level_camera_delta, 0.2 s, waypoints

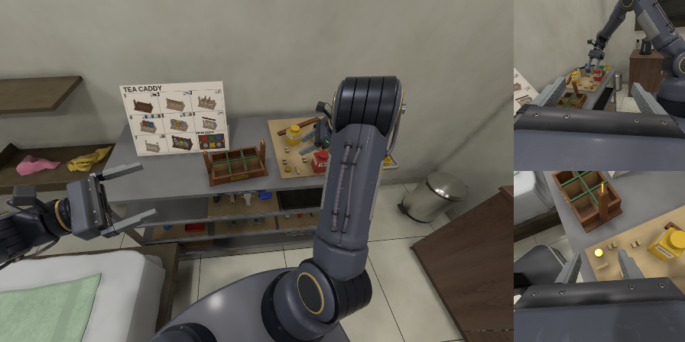R 174 531 558, -61 78 14, 23 0 97, 62. L -242 361 246, 87 7 49, 47 20 -86, 110. Base. Camera 691, 0 77 63, 100 0 0

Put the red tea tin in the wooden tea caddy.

R534507496504532510500 L500500500 B500499500
